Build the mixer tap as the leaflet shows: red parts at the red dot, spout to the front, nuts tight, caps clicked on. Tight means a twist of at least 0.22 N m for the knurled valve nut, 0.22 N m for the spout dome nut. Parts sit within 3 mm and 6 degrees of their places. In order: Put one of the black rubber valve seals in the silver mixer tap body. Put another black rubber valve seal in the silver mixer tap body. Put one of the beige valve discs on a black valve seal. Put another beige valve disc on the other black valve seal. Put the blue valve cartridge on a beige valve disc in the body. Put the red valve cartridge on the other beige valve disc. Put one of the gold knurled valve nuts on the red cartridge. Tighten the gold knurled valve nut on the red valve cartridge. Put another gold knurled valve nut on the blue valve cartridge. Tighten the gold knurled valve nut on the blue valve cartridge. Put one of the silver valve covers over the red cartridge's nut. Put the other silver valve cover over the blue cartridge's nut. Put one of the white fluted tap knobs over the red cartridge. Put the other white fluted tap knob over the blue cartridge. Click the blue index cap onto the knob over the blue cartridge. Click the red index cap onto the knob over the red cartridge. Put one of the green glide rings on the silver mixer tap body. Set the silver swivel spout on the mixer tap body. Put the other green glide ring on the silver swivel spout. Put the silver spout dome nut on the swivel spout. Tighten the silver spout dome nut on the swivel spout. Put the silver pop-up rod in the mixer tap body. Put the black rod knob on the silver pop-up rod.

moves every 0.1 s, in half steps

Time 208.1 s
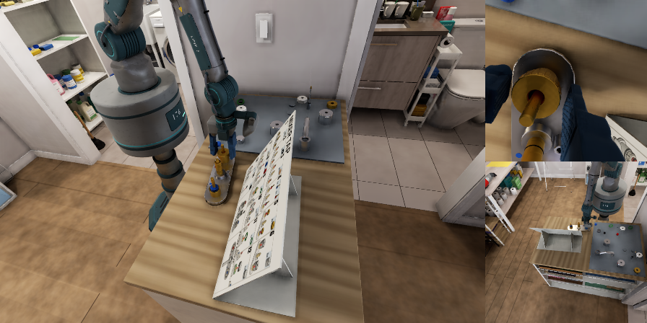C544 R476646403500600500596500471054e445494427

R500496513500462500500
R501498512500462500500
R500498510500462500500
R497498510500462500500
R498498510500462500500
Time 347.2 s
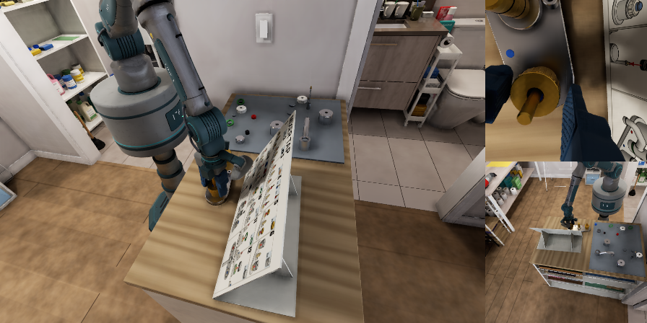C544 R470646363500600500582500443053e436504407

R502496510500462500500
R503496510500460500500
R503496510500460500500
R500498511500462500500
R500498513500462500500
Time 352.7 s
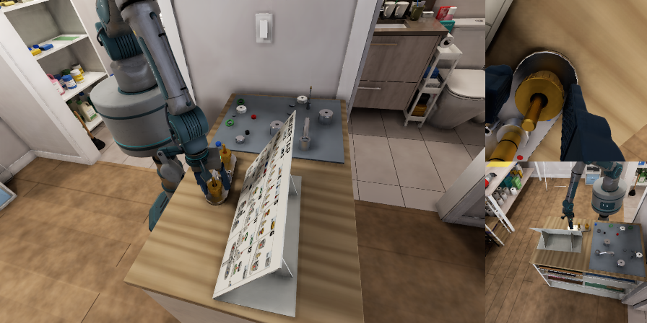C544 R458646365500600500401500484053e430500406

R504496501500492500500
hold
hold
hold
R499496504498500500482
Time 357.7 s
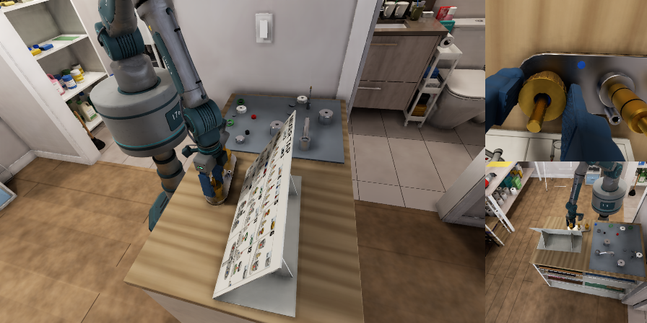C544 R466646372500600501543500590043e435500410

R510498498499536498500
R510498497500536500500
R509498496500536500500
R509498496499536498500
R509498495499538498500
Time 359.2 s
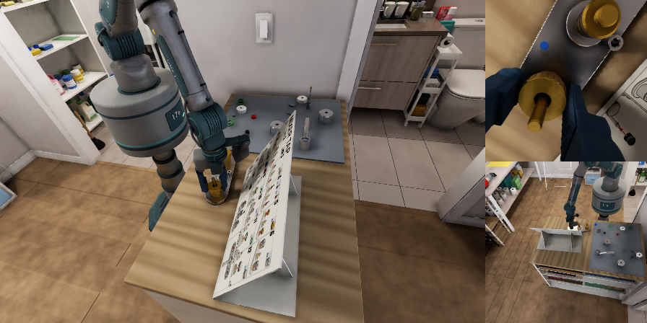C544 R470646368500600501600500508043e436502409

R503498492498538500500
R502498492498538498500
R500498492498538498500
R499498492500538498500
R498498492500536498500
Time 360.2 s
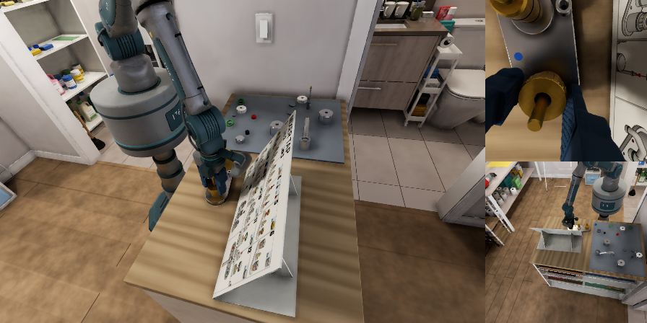C544 R469646364500600501582500442043e435503407

R497496492497536500500
R496496493499536498500
R495498494500538500500
R494498495500538500500
R494496495497538500500
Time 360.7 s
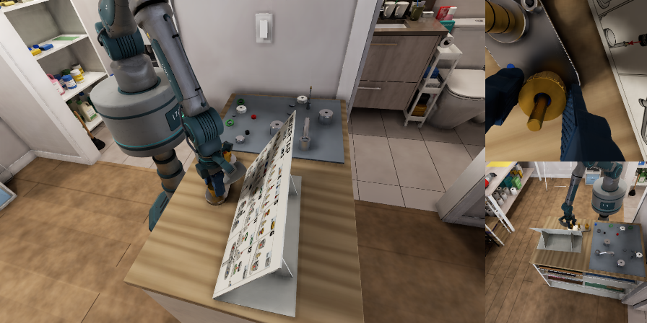C544 R468646363500600500557500418043e435503406

R493496495497538500500
R493496496498538499500
R493498496500538500500
R493498497500538500500
R492496497498538499500
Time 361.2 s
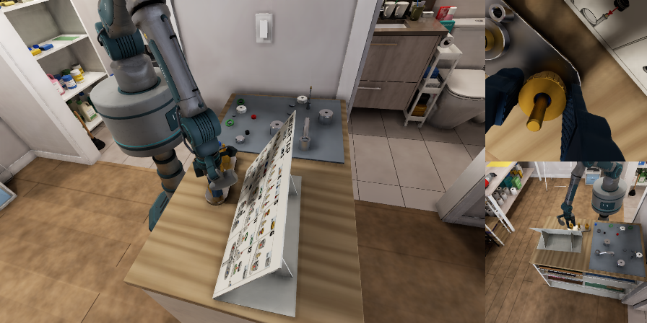C544 R466646362500600500526500403043e434503406

R492496498498538499500
R492496499498538500500
R492496499498536500500
R492496500498536500500
R490496500498538500500
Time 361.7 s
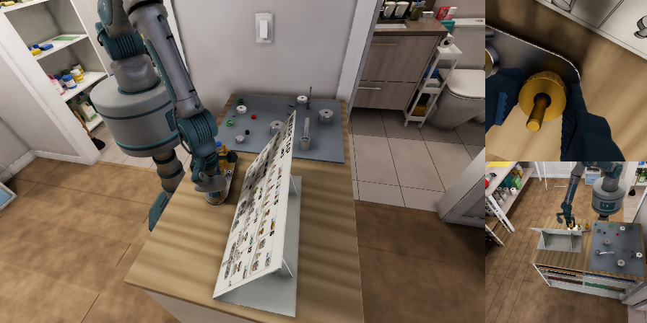C544 R464646361500600500492500400043e433503405

R490496501498538500500
R490496502498538500500
R490496502498538500500
R490496503498538501500
R493496503498534501500
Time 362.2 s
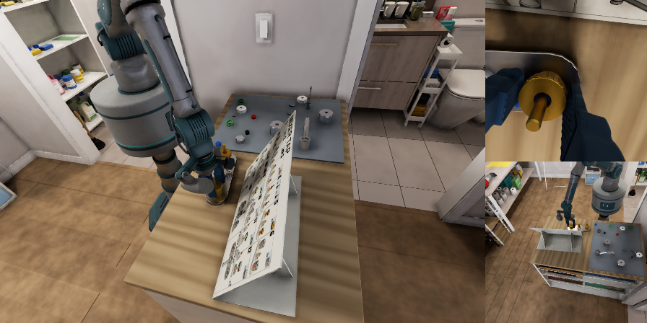C544 R462646362500600500458500409043e432502405

R495496503498522501500
hold
hold
R496496498500500500515
R495496496500498500511
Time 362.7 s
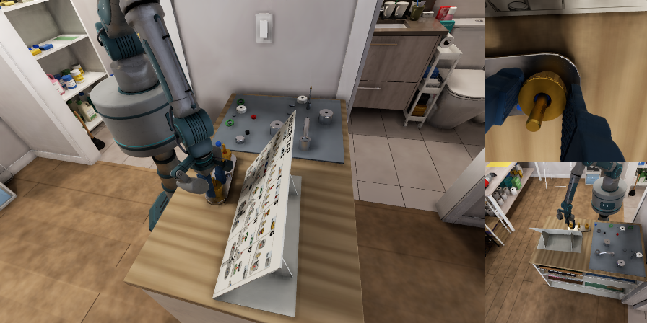C544 R462646362500600500449500414043e431502405

R496496493498484501500
R501498497498470501500
R506498499500462500500
R507498501500460500500
R506498500500460500500
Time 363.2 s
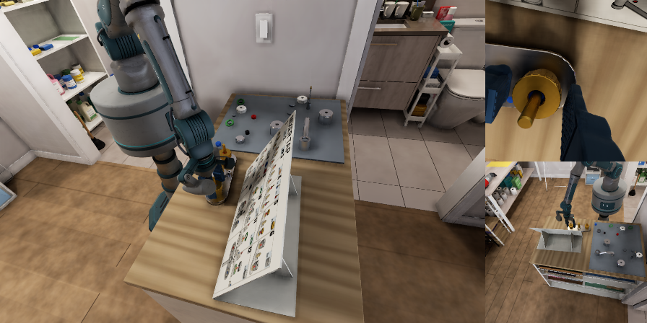C544 R462646360500600500469500405054e432503405

R506498500500462500500
R506496501500462500500
R508496503500462500500
R508496503500462500500
R508498504500462500500
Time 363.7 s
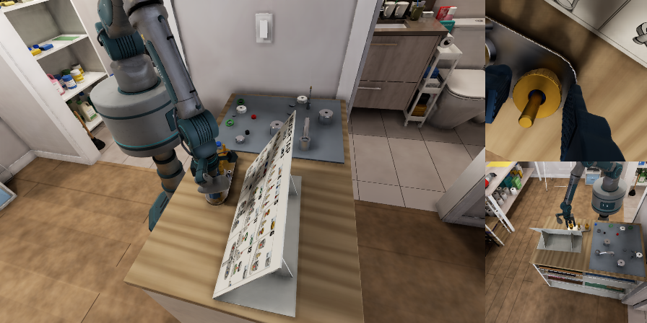C544 R465646360499600500507500400054e433503405

R508498505500462498500
R507498505500462498500
R507496506500462500500
R507496506500462500500
R507498505498462499500
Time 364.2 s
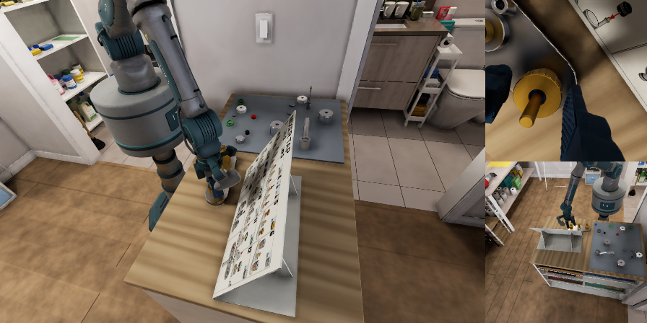C544 R467646361500600500542500409054e434504406

R506498505498462499500
R507498508500462500500
R506496509500462500500
R504498508500462500500
R503498508500462500500
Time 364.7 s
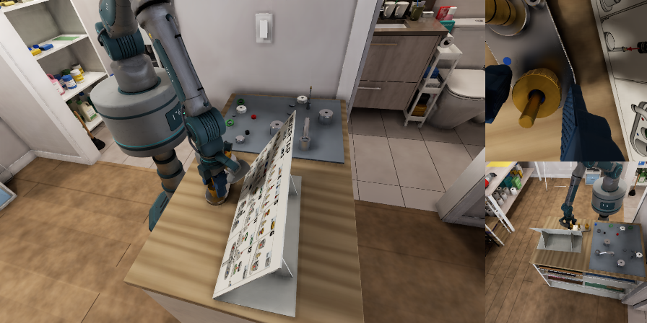C544 R469646362500600499568500427054e435504407

R504498510500462500500
R505496509500462500500
R504496509500462500500
R504496509500462500500
R501496511500462500500
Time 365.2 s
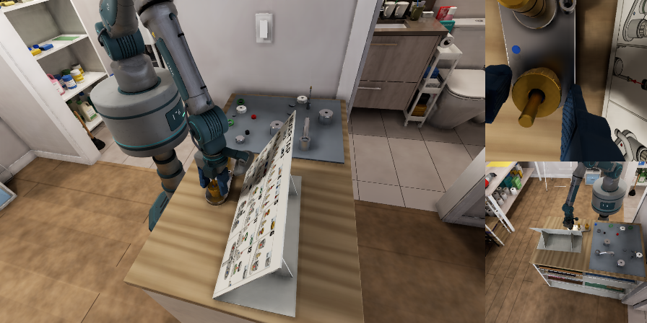C544 R471646364500600499591500458054e436503408

R501496511500462500500
R500498511502462499500
R501498510500462500500
R500498510500462500500
R500496512500462500500
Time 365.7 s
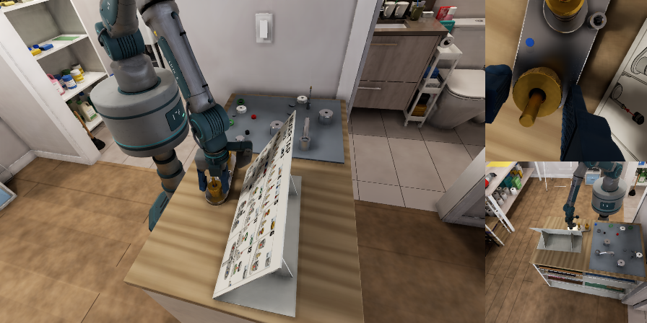C544 R471646366500600500600500492054e437503409

R499496512500462500500
R498496512500462498500
R497498510500462498500
R497498510500464500500
R496496511500462500500
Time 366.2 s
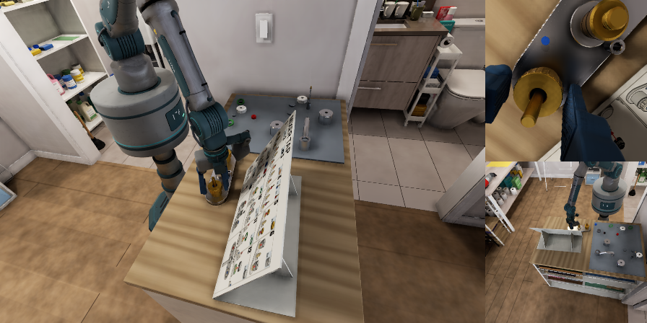C544 R471646368501600500596499527054e437502409

R497496512500462500500
R494496511500462500500
R493498510500462500500
R493498510500462500500
R494498510500462500500
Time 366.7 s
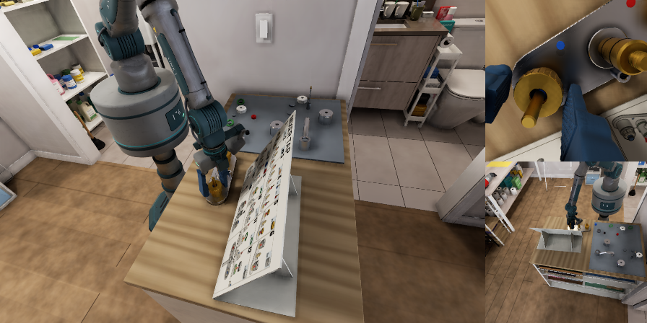C544 R470646371501600500583499556054e436501410

R494496508500462500500
R494496508500462500500
R492498509500462500500
R491498508500462500500
R491496507500462500500
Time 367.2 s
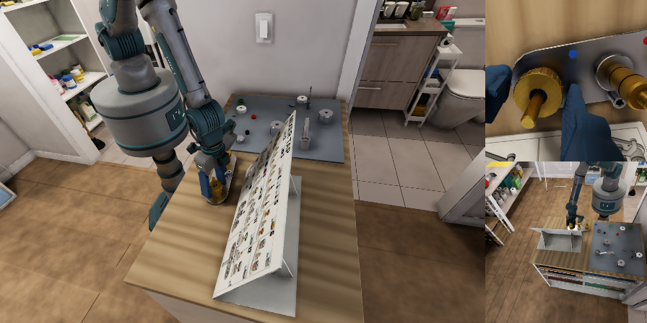C544 R468646372501600501556499583054e436500410

R490496507500462500500
R490496506500462500500
R489498505500462500500
R491498504498462501500
R491498505498462501500
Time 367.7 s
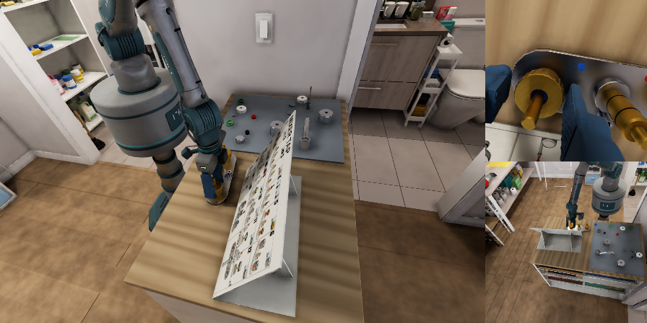C544 R466646373500600501527499596054e435499410

R491496504500462500500
R488496504500462500500
R488498501500462500500
R490498502500462500500
R490498501500462500500
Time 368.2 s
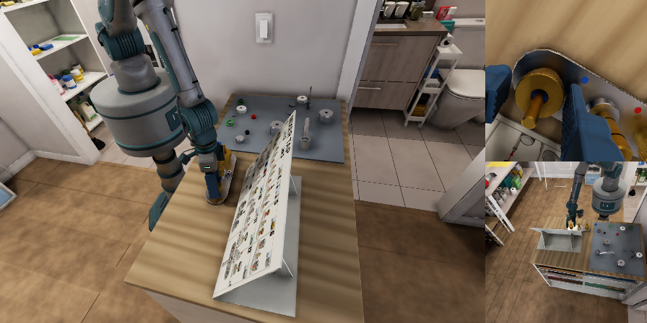C544 R463646373500600501488499599054e434499410

R490498501500462500500
R490498500500462500500
R490498499500462500500
R490496499500462500500
R492496499500462500500
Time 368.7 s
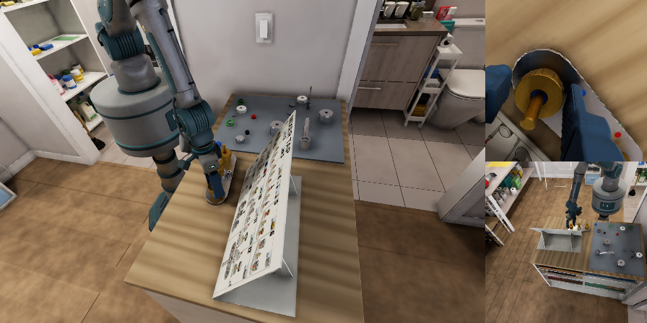C544 R461646373500600501454499589054e433498409

R492496498500462500500
R491498495500462500500
R492498494498464499500
R493498496498464499500
R491496497499462501500
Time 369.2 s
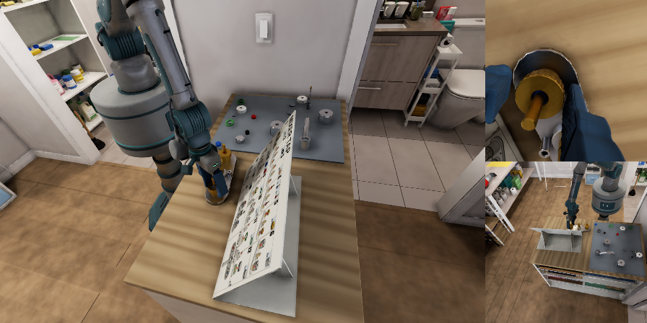C544 R459646371500600501427500568054e432498409

R493496496499462501500
R495496494500462500500
R494498495500462500500
R494498494500462500500
R496498496500462500500
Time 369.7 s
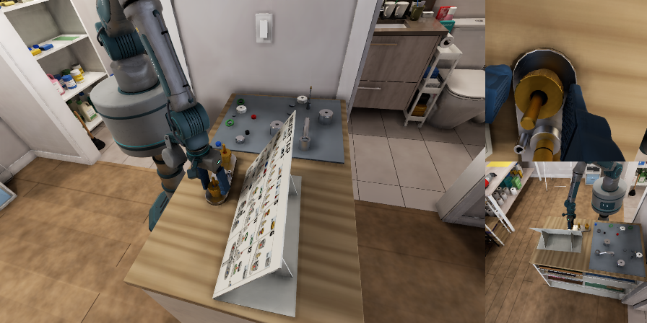C544 R458646369499600501408499538054e431499408

R496496495500462500500
R496498493500462500500
R498498492500462498500
R501498494500464498500
R504496498498478500500
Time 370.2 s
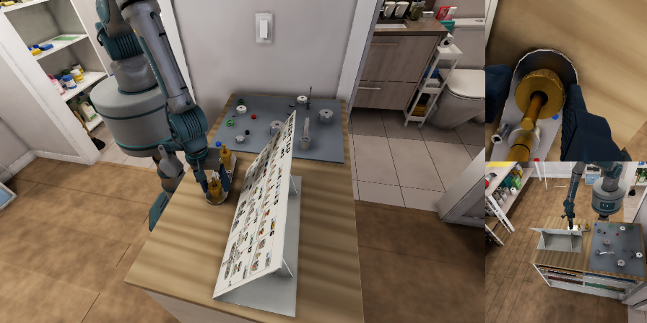C544 R458646367500600501400500504054e430499407

R504496500
hold
R498496502500500500500
hold
hold
R500498502500500500482
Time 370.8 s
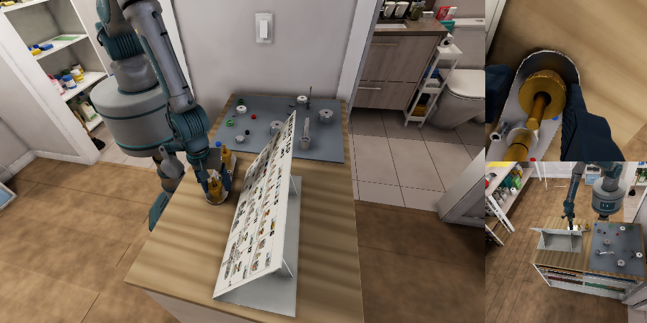C544 R459646367499600500400499501054e431499407

hold
hold
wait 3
R500498502500500500490
hold
hold
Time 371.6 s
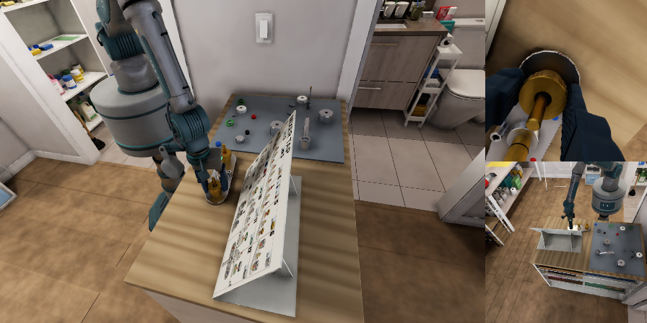C544 R459646367499600500400499501043e431500407

hold
hold
hold
R500498506500516500500
R500498508500532500500
R500498510500538500500
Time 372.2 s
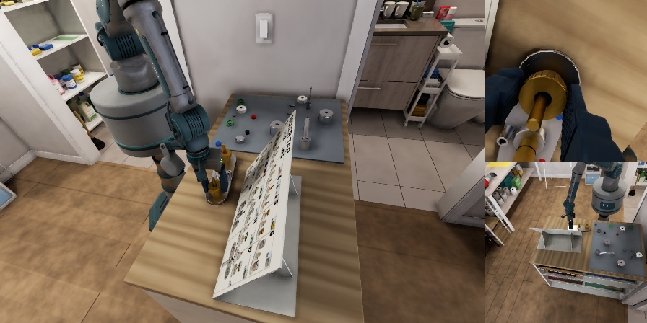C544 R459646368499600500401499515043e431500407

R501498510500538500500
R500498510500538500500
R501498510500538500500
R501498510500538500500
R502498510500538500500
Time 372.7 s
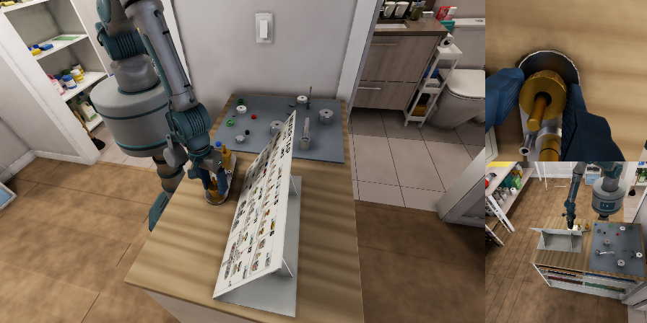C544 R459646369499600500412499548043e431499408

R503498510500538500500
R503498510500538500500
R504498509500538500500
R505498509500538500500
R505498509500538500500
